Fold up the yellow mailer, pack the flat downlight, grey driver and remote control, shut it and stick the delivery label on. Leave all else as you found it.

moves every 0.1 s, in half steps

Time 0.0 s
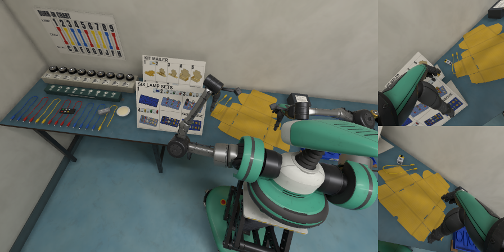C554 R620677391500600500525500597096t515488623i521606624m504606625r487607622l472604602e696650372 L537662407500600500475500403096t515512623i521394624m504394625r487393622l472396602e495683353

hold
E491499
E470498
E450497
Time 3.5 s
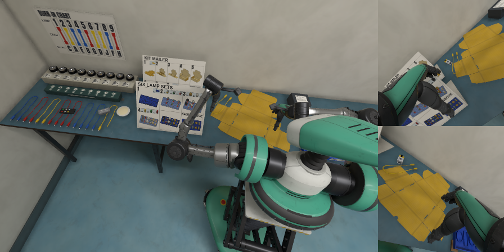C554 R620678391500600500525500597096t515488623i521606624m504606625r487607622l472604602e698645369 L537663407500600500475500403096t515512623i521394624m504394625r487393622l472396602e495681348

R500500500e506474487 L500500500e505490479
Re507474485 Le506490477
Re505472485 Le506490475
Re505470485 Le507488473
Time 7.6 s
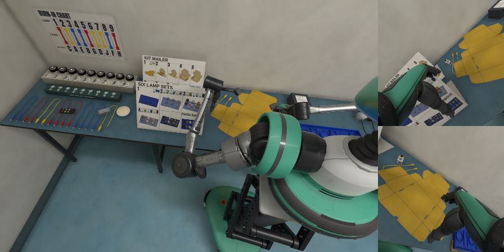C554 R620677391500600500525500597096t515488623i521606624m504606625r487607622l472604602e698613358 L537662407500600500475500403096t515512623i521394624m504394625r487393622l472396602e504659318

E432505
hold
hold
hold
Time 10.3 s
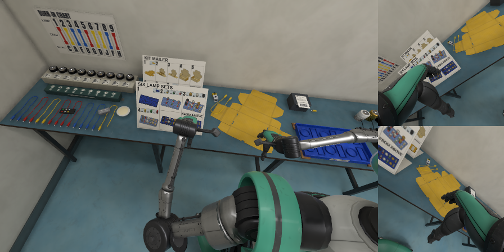C554 R592677350500600500512500599096t515488623i521606624m504606625r487607622l472604602e673613327 L508662355500600500487500401096t515512623i521394624m504394625r487393622l472396602e486659263

hold
hold
R499500497 L499500497
R499510497e499500502 L499510497e507518504
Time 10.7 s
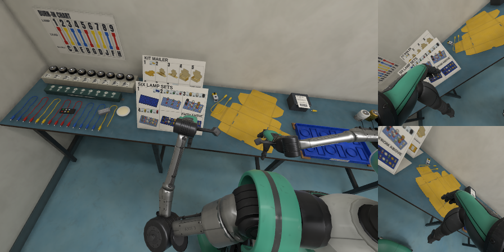C554 R592677351500600500512500599096t515488623i521606624m504606625r487607622l472604602e673613327 L508662356500600500487500401096t515512623i521394624m504394625r487393622l472396602e486659263

R500528500e497508505 L500526500e512542510
R501544503e496522507 L501544503e514560511
R501550503e495530508 L501552503e515564510
R500550500e495532508 L500550500e516564508
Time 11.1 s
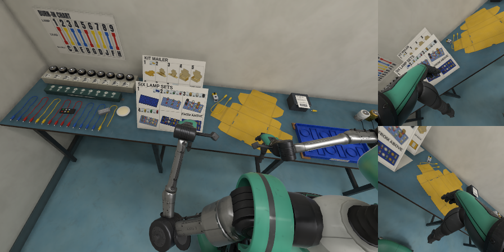C554 R592686351500600500512500599096t515488623i521606624m504606625r487607622l472604602e672617329 L508671356500600500487500401096t515512623i521394624m504394625r487393622l472396602e490670265

R501542498e496530509 L500542500e512558510
R501526498e497522508 L501528498e507550514
hold
hold
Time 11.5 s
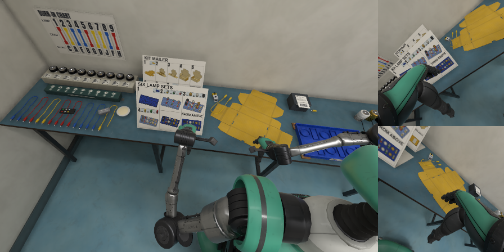C554 R592693351500600500512500599096t515488623i521606624m504606625r487607622l472604602e672622330 L508678356500600500487500401096t515512623i521394624m504394625r487393622l472396602e491681267

L498496499
hold
hold
E502500
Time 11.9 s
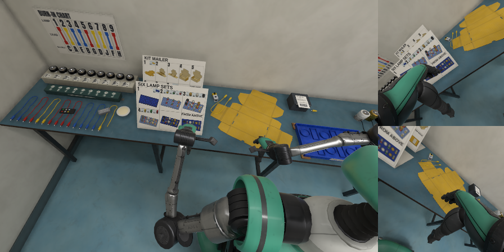C554 R592692351500600500512500599096t515488623i521606624m504606625r487607622l472604602e672622330 L508677356500600500487500401096t515512623i521394624m504394625r487393622l472396602e491680267

E518501
E547503
E582506
E612509
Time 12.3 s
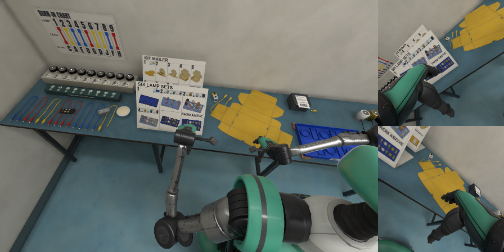C554 R592692351500600500512500599096t515488623i521606624m504606625r487607622l472604602e672622330 L508677356500600500487500401096t515512623i521394624m504394625r487393622l472396602e491680267

E629510
E631511
E617509
E588507
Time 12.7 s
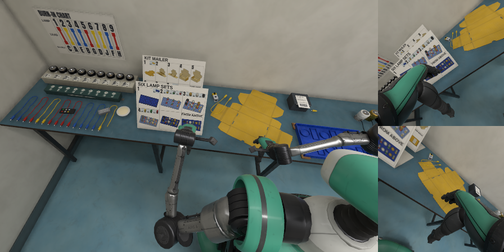C554 R592692351500600500512500599096t515488623i521606624m504606625r487607622l472604602e672622330 L508677356500600500487500401096t515512623i521394624m504394625r487393622l472396602e491680267

E552504
hold
hold
hold
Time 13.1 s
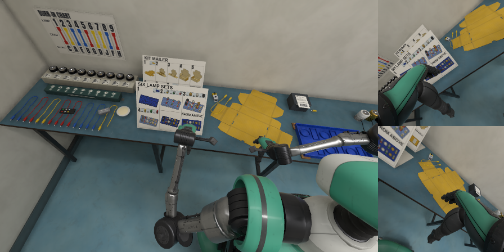C554 R592692351500600500512500599096t515488623i521606624m504606625r487607622l472604602e672622330 L508677356500600500487500401096t515512623i521394624m504394625r487393622l472396602e491680267

hold
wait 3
R498500500498502502500
R494502499497506506500
R488506499494512513500
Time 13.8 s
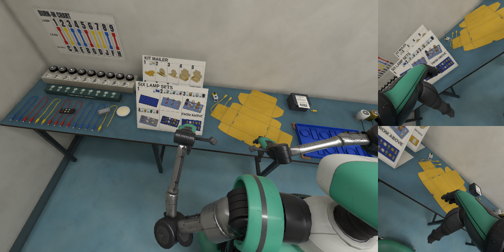C554 R591692351498600499514501599096t515488623i521606624m504606625r487607622l472604602e672622330 L508677356500600500487500401096t515512623i521394624m504394625r487393622l472396602e491680267

R484510500490518519500
R480512500487524526500
R474514499482530532500
R467518494475536539500
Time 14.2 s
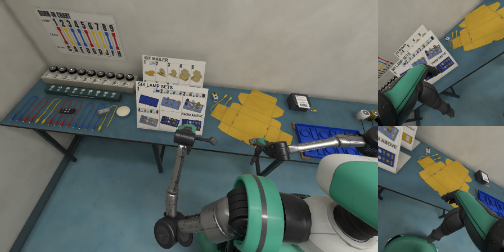C554 R587694350483598493527512596096t515488623i521606624m504606625r487607622l472604602e673629330 L508677356500600500487500401096t515512623i521394624m504394625r487393622l472396602e491680267

R458522485465540545500
R442526471452540552500
R426524455439538560500e510568487
R415510446431536565500e508562485
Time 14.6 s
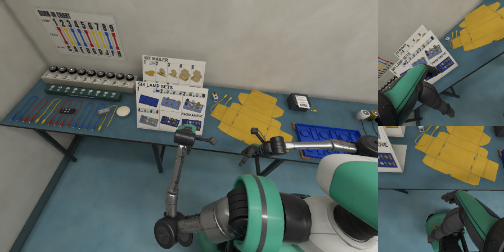C554 R573699344441576472541557571096t515488623i521606624m504606625r487607622l472604602e675642328 L508677356500600500487500401096t515512623i521394624m504394625r487393622l472396602e491680267

R409490449428536567500e508558483
R410470459426540570500e505558479
R417452480422546570500e507558477
R429440509418554573500e507560473
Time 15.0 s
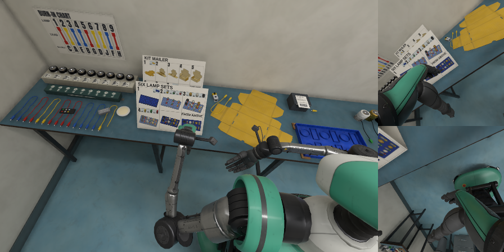C554 R552692335407519470514597518096t515488623i521606624m504606625r487607622l472604602e676654324 L508677356500600500487500401096t515512623i521394624m504394625r487393622l472396602e491680267

R445438541414562571500e506562469
R467442577410570570500e506562465
R496460611408578568500e505562461
R530478643407586564500
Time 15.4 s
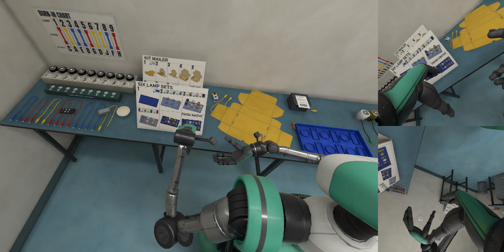C554 R544679348406470516467588467096t515488623i521606624m504606625r487607622l472604602e676667318 L508677356500600500487500401096t515512623i521394624m504394625r487393622l472396602e491680267

R568492671409592562500
R602498687417592559500
R628496690426590554500e502516484
R647492679433586549500e499506494
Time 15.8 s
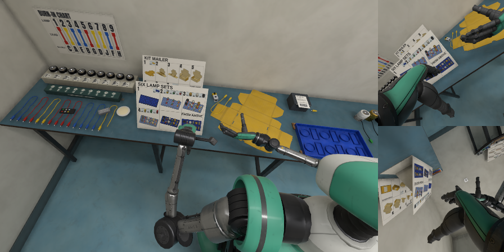C554 R566677393464475590409530471096t515488623i521606624m504606625r487607622l472604602e676674312 L508677356500600500487500401096t515512623i521394624m504394625r487393622l472396602e491680267

R659498658437582546500
R663508631439576544500e500500502
R660522601437570542500e498500502
R648540570435564542500
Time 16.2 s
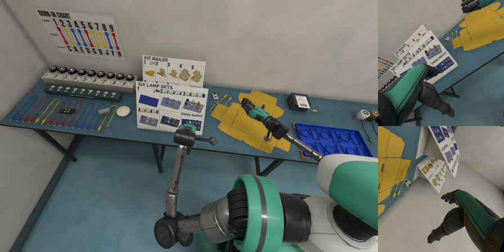C554 R602681422519519596402496520096t515488623i521606624m504606625r487607622l472604602e677674312 L508677356500600500487500401096t515512623i521394624m504394625r487393622l472396602e491680267

R630548542434556540500e498496502
R611550518436548540500
R591550499438540540500e498498502
R573546485440534538500
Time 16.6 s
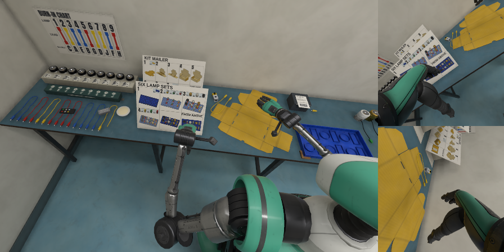C554 R627694426536567565419487558096t515488623i521606624m504606625r487607622l472604602e677673312 L508677356500600500487500401096t515512623i521394624m504394625r487393622l472396602e491680267

R551542475444526535500e498498502
R536532469448522535500
R524524465454516534500
R516514466460510531500
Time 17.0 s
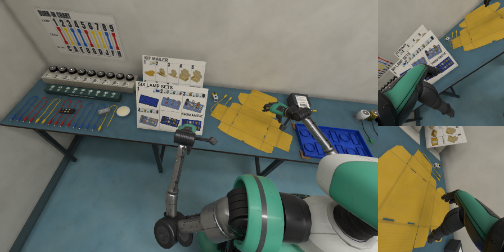C554 R635703419525591533432493573096t515488623i521606624m504606625r487607622l472604602e677672313 L508677356500600500487500401096t515512623i521394624m504394625r487393622l472396602e491680267

R510508467463506527500
R506502471469504524500
R503498475476504519500
R502498482482502516500
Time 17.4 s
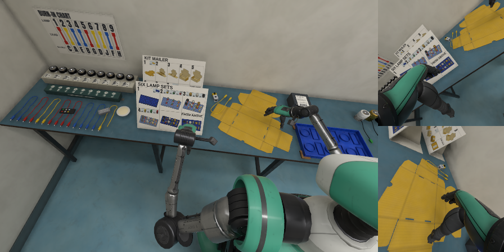C554 R636704411506600506436499577096t515488623i521606624m504606625r487607622l472604602e678672313 L508677356500600500487500401096t515512623i521394624m504394625r487393622l472396602e491680267

R500498486487500512500
R499498492493500507500
hold
hold
